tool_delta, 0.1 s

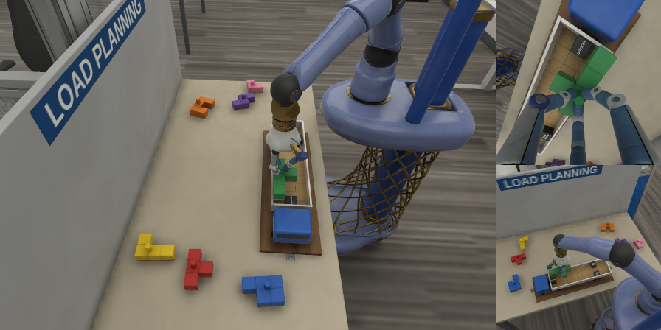R 101 665 629, 3 100 -4, -100 4 5, 10, tips 0 -12 146, 12 7 146, -11 6 145. Base. Camera 803, 1 72 69, 100 -1 0

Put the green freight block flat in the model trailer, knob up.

R500499501501502499490t500515492i481487487m517491489 B500500500
